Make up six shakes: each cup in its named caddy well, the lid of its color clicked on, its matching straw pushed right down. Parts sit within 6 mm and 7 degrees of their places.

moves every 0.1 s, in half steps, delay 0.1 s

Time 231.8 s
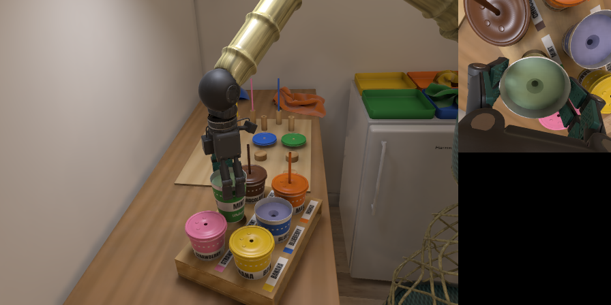C529 R489618417500600500525500403085e567495481

R500536500
R500528500
R502524501e490516503
R503518500
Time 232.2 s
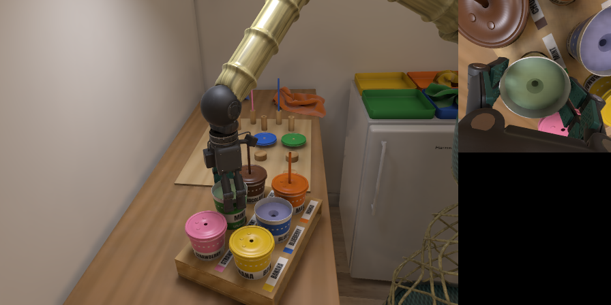C529 R489626417500600500525500403085e564498480

R503514500
R500508500
R500504500
hold
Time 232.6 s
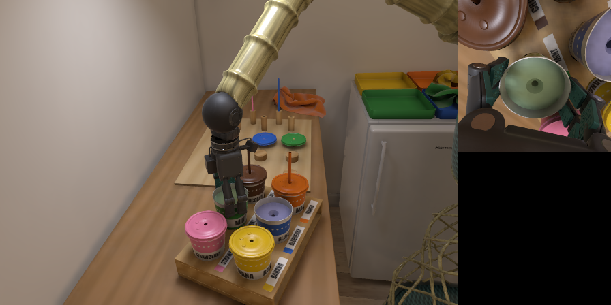C529 R489629417500600500525500403085e563500480

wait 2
R501498498
R500500500
R500502500
R500504500
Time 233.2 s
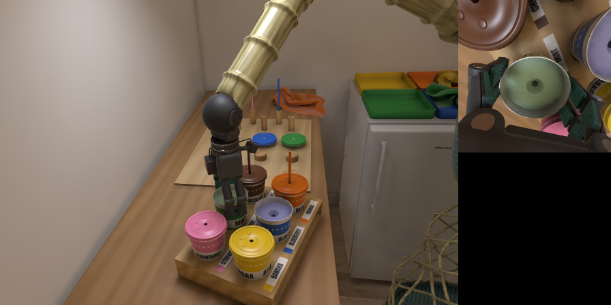C529 R489629417500600500525500403085e563500480

R500504500
R502504501
R503502500
R503502500
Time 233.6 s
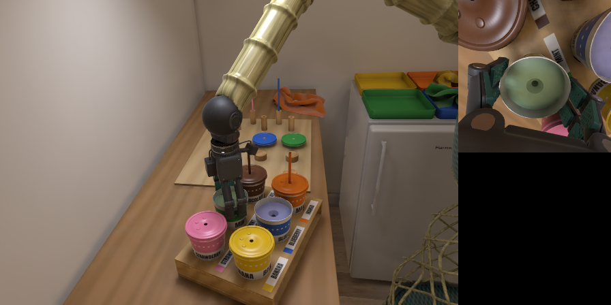C529 R489630417500600500525500403085e563501480

R500498500
hold
hold
hold
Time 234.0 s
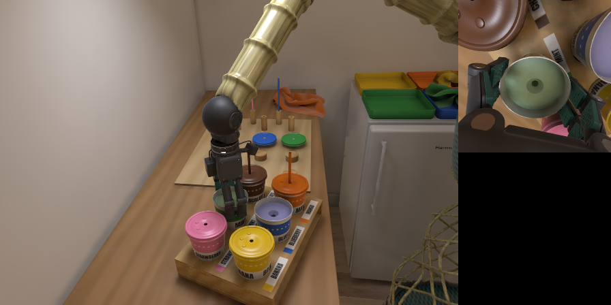C529 R489630417500600500525500403085e563501480

hold
hold
R501500498500500500519
hold
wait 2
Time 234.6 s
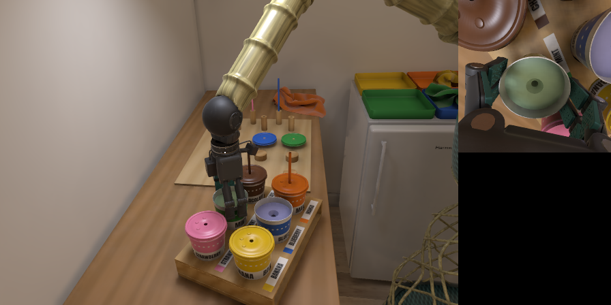C529 R489630417500600500525500403096e563501480

hold
hold
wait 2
R502492501
R502484501
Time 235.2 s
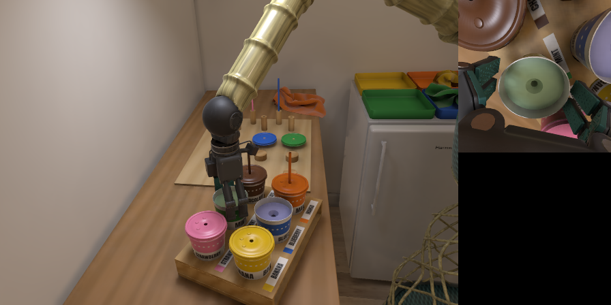C529 R489630417500600500525500403104e563501480

R500472500
R501462498
R501448498
R500436500
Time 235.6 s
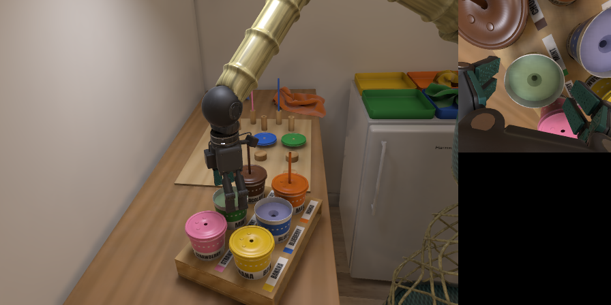C529 R489622417500600500525500403104e566496481

R497420500e522466514
R500412500e525464517
R502408504e529460518
R507410513e530458523
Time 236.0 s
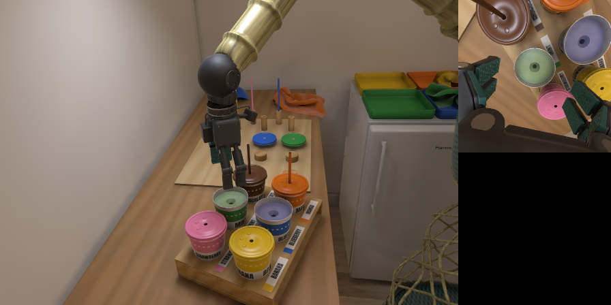C529 R489603417499600500525500403104e572487484

R521428539501496498500
R534452564501494498500
R540476582498494499500
R544492587498494499500e537472577
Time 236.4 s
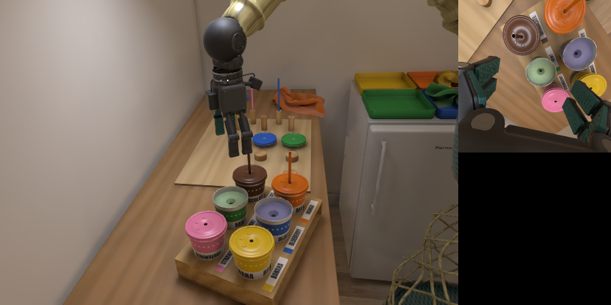C529 R496592430499600500529500404104e580478495

R544498587501494498500e535476575
R541498587501494498505e536478571
R544500587501494498500e539480571
R545500586501494498500e542484570
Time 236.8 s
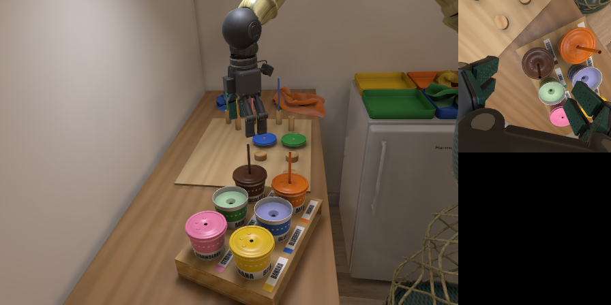C529 R505592449500600500533500406109e588473512

R545500586500494500497e543484569
R544498587500494500500e546486568
R544498587501494498500e546490568
R543500589501494498500e546494568
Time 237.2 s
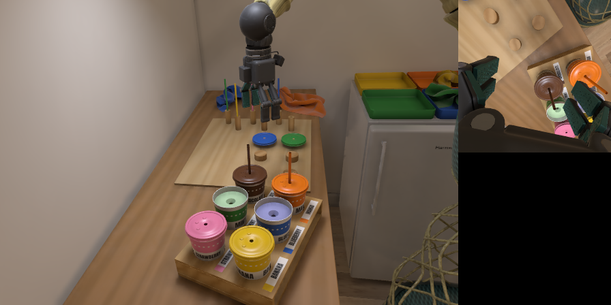C529 R515591468499600500538500407106e599470527

R542500586501494498500e548496568
R543500584501494498500
R545500586501494498500
R545500586501494498505
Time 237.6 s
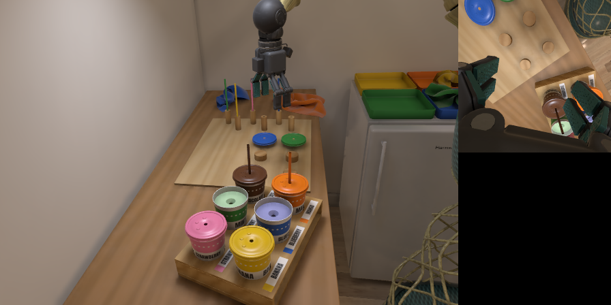C529 R525592487500600500542500409106e610469542

R542500586501494498500e557506567
R542500586500494500500e558510568
R541500587500494500500e562510563
R544500587503494500500e563512559
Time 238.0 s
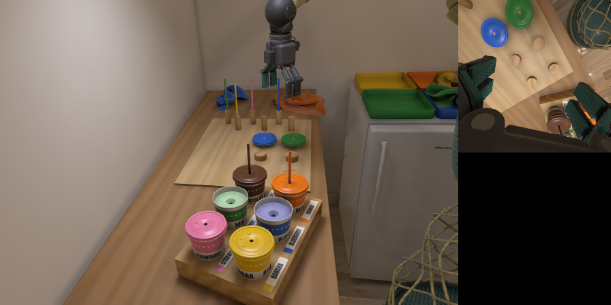C529 R534592506499600499546499411111e624471557

R542498586503494500500e566516559
R544500587501494498500e567518557
R544506587501494498500e564520555
R541520580501494498500e553524549
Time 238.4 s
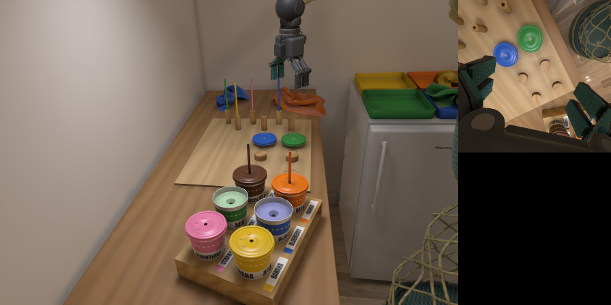C529 R544592525499600499551500414111e639475570

R530548553e520524533
R514574528503498500500e485524516
R503590510e458524505
R500596503e447526500
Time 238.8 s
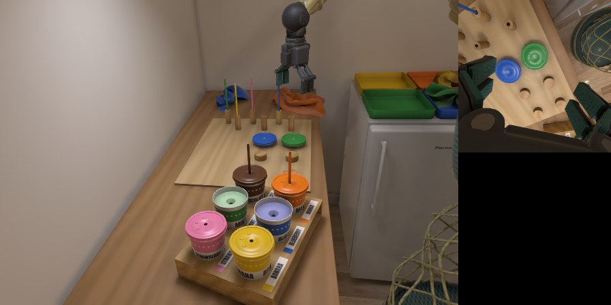C529 R548604533500600500553500415111e641480575

R502594501e444526497
R500590500e445528496
R500580497e450526496
R500568497
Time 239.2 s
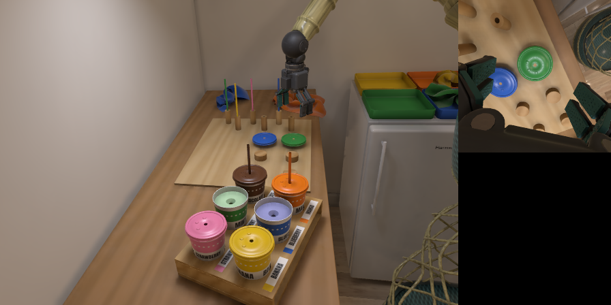C529 R548627534500600500553500415111e626487575

R501552498
R501542498
R500528500
R500518500
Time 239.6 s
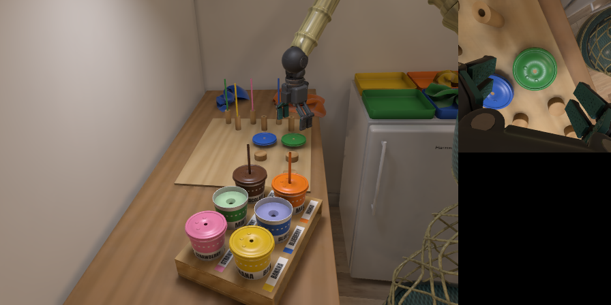C529 R548637534500600500553500415111e619491574

R500508500
hold
hold
R500502497
R500508497
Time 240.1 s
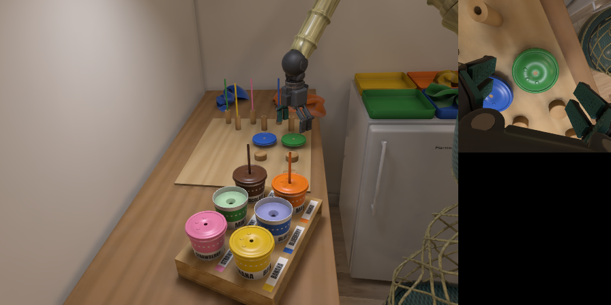C529 R548638534500600500553500415111e618491574

R501516498e492512504
R501522498
R501530498
R500536497
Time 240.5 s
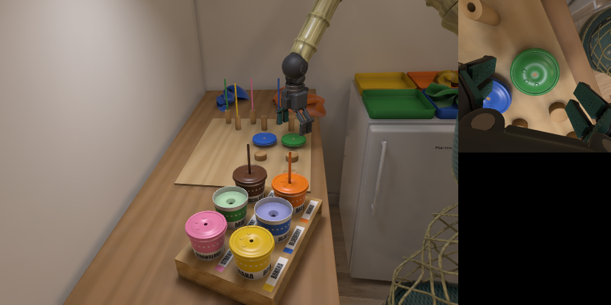C529 R548642533500600500552500415111e615494573

R500538497
R500538497
R501532498
R501524498e486516502
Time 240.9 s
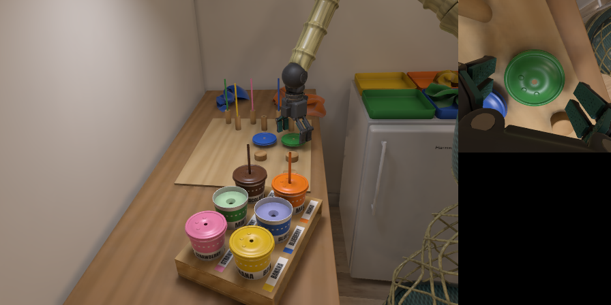C529 R548650533500600500552500415111e609497572

R500514500
R500510500
hold
hold
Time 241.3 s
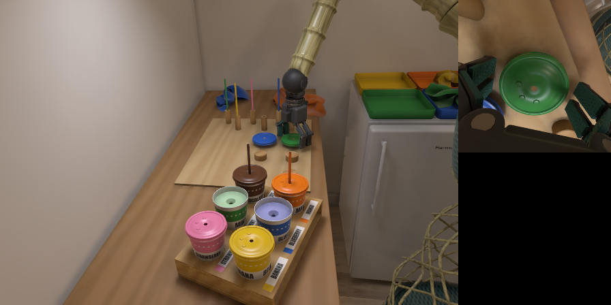C529 R548654533500600500552500415111e607499572

hold
hold
R500500500500500500475
hold
hold
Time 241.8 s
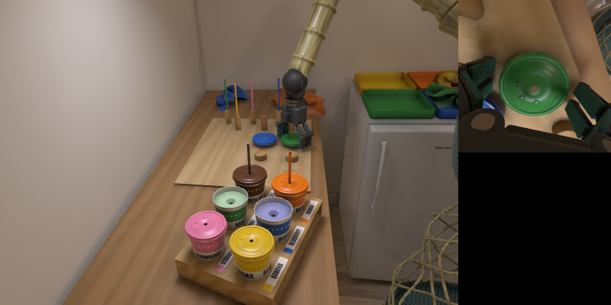C529 R548654533500600500552500415109e608499572

hold
hold
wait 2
R500498497500500500490
hold
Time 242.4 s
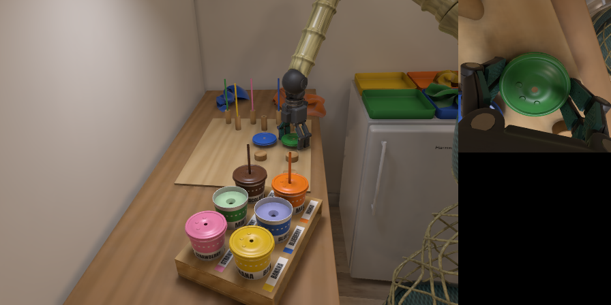C529 R548654533500600500552500415093e607499572

hold
R500500500
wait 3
R501492498
R500484500
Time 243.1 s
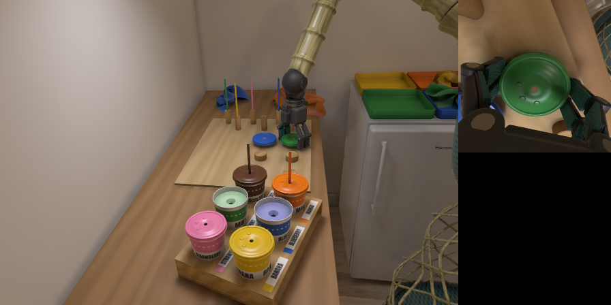C529 R548654533500600500552500415093e608498572

R500474500
R501464498
R498450499
R498438499e544476512
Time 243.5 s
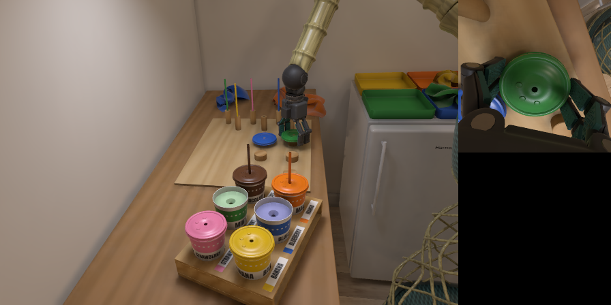C529 R548647533500600500552500415093e613494572

R501424498e553472513
R503414500e558468510
R500408500e558466507
R498406499e559468505
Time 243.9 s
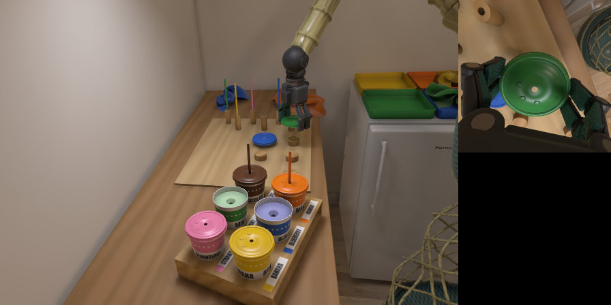C529 R548632533499600500552500415093e622489574

R498402499e557468501
R500402497e556470500
R496404492e546470496
R489408484e533472487
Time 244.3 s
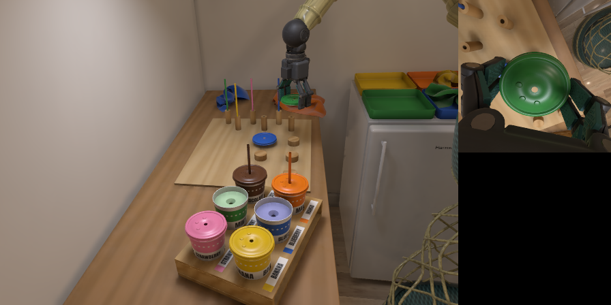C529 R548609533499600500552500415093e638480575

R481416465501502498500e511470476
R473430446501504498500
R464456429498506499500
R458480417498506499500
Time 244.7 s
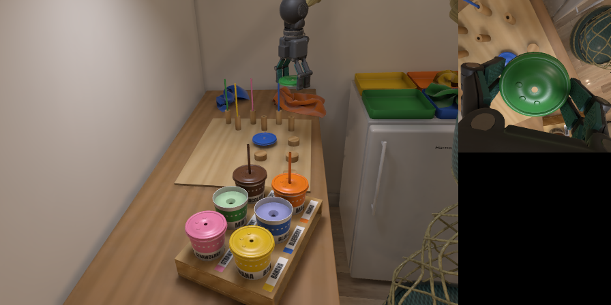C529 R544592524500600501551501414093e636473567

R457496416500506500500e435482444
R455498414499506502500e436488445
R456500413499506502500e437490444
R456500413499506502500e438492439
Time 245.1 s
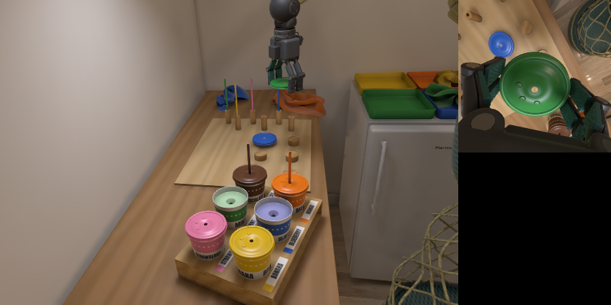C529 R535590508501600500547500412093e625470557

R456500413499506502500e439494438
R455500412499506502500e441496439
R455502414499506502500e442500437
R455502414499508502500e445502434
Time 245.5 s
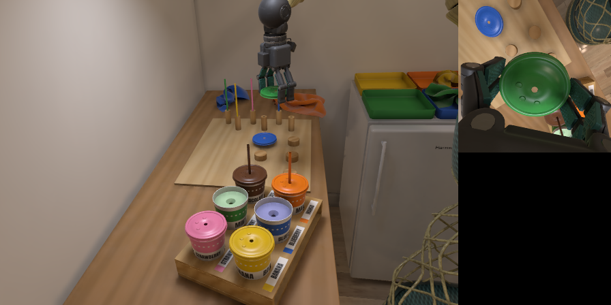C529 R524590487500600501542500409093e608469540

R456500413500506500500e447504434
R459500413500506500500e450506434
R458500414499506502500
R457500416499506502500
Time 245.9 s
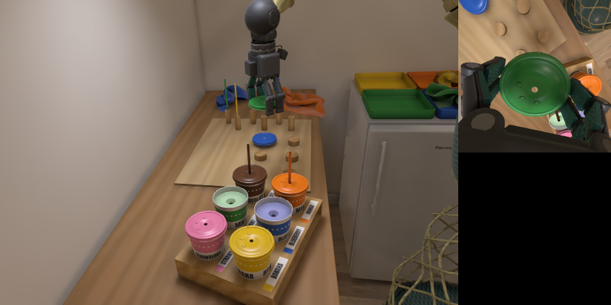C529 R515590468501600501538501407093e597470524

R457500416499506502500
R458500414499506502500e456516436
R458500414499506502500e458520437
R458500414499506502500e460520434
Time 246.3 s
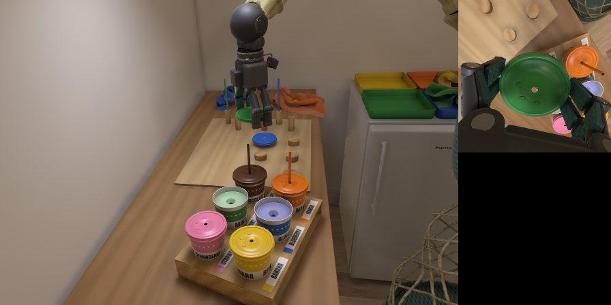C529 R505590449500600500533500406093e587473509

R458500414499506502500e463522431
R456500413500506500500e464524429
R455504414500506500500e464528429
R458512417499506502500e464532432
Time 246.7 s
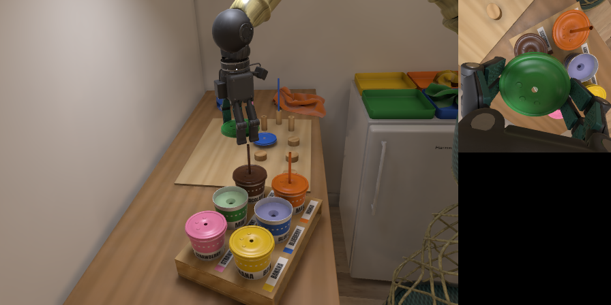C529 R496590430501600501529500404093e579479494

R467532434499506502500e467536444
R479554456e469538458
R490564480e474532478
R496564495e480526490
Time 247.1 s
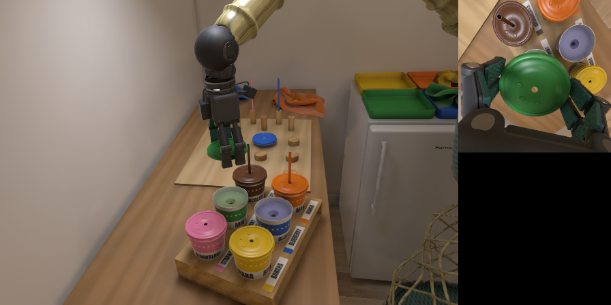C529 R489599417501600500526500403093e572487484

R500554500e484522495
R502542501e488518496
R500528503e494512498
R502518501e496508499
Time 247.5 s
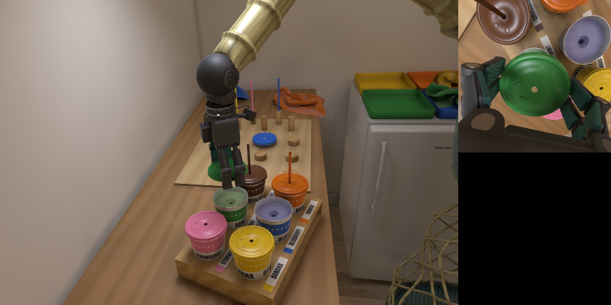C529 R489610417500600500526500403093e569491483

R500508500
hold
hold
hold
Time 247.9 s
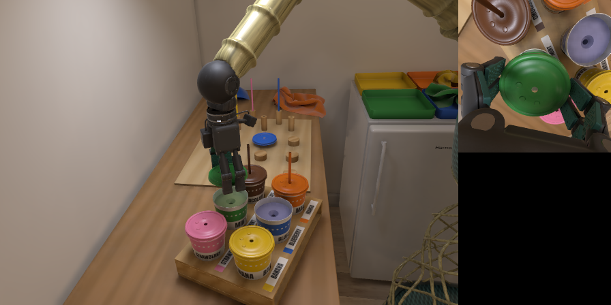C529 R489612417500600500526500403093e568492483

R502502501
R502508501
R500514500
R501520498
R501526498
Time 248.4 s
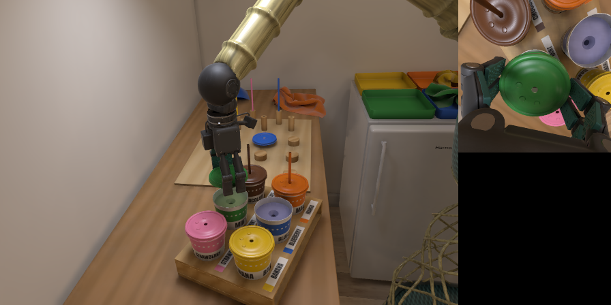C529 R489613417500600500526500403093e568492482

R501532498
R500536500
R500536500
R500530500
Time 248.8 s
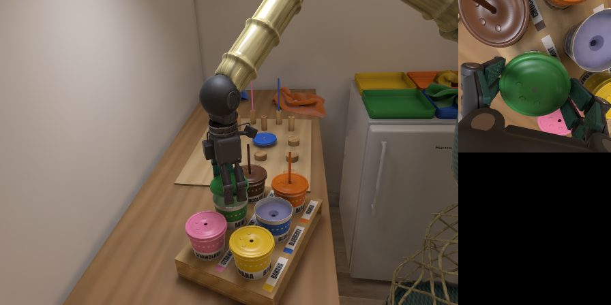C529 R489621417500600500526500403093e565497481

R500522500
R500514500
R500508500
R500504500
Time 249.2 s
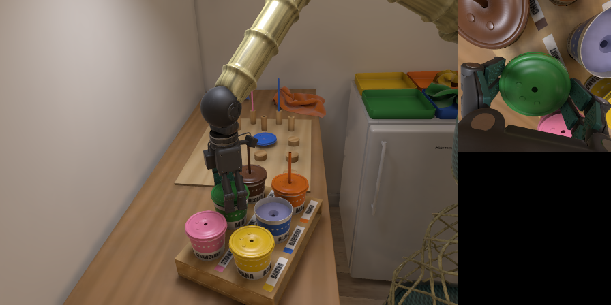C529 R489626417500600500526500403093e564498480

hold
hold
R500500500
R500502500
R500506500e496506505
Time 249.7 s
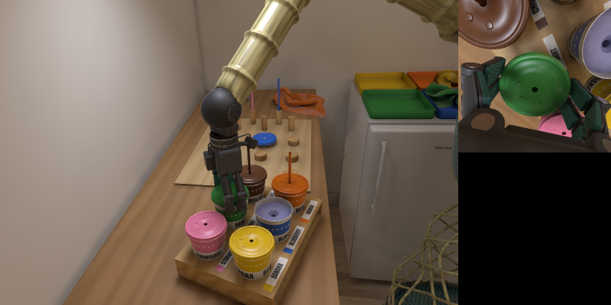C529 R489626417500600500526500403093e564499480

R500506500e496506505
R500506500e497504500
R501504498e498502499
R503506500
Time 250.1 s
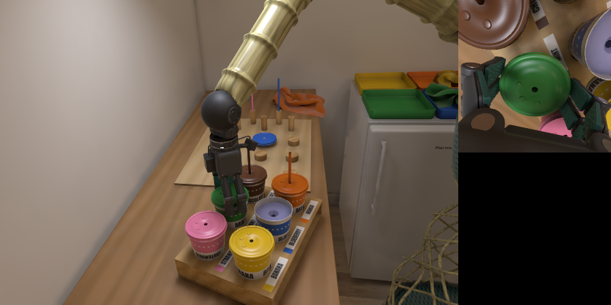C529 R489628417500600500526500403093e564500480

R500506500
R500506500
R500506500
R500508500
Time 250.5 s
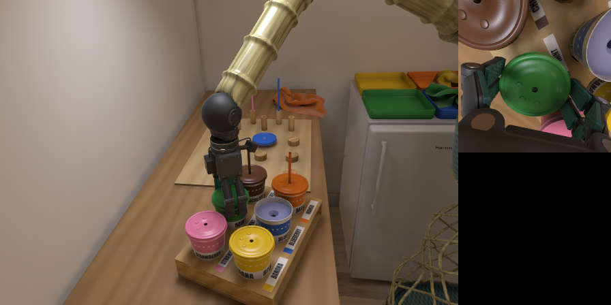C529 R489629417500600500526500403093e563500480

R501510498
R500500500500500500500
hold
hold
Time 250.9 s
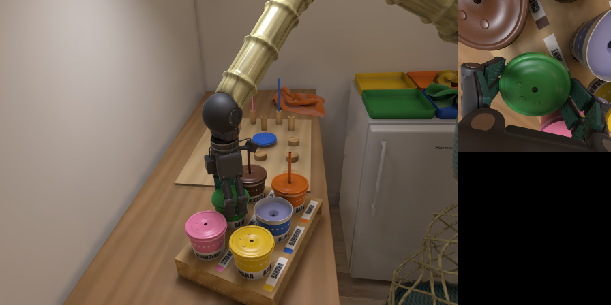C529 R489629417500600501526501403093e563500479

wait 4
R500498500
R500496500498500499500
hold
hold
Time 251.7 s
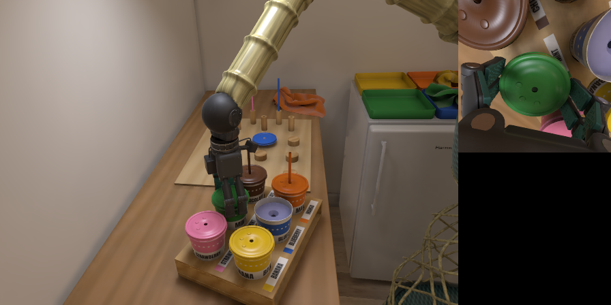C529 R489628417500600500526500403093e563500480

hold
R501496498
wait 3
R500500500
R500502500
hold
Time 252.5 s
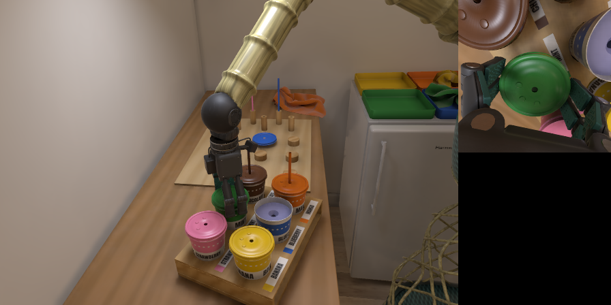C529 R489628417500600500526500403093e563500480

R502502501500500500514
R502502501500500500513
R500500500
hold
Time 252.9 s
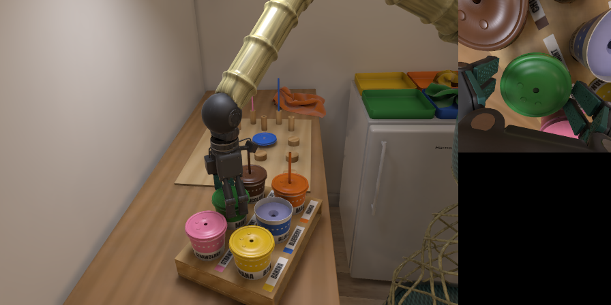C529 R489629417500600500526500403106e563500480

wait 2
R500494500
R500486500
R502472501
R503458500
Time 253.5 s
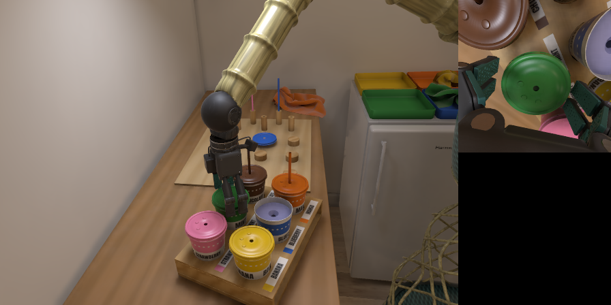C529 R489627417500600500526500403106e564498480

R501444498
R500434500
R498420499e523464516
R502412501500500500500e525462517
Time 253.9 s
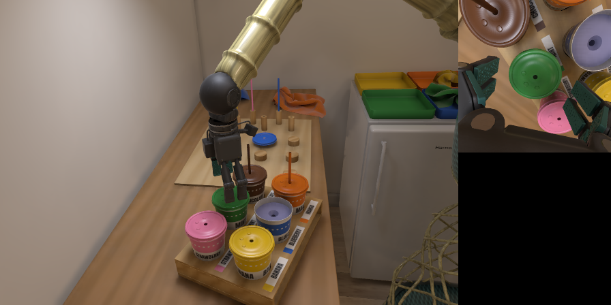C529 R489614417500600500526500403106e569491482

R503408512e531458522
R506412528e532458530
R513436555e532462547
R520464582500500500504e531466565
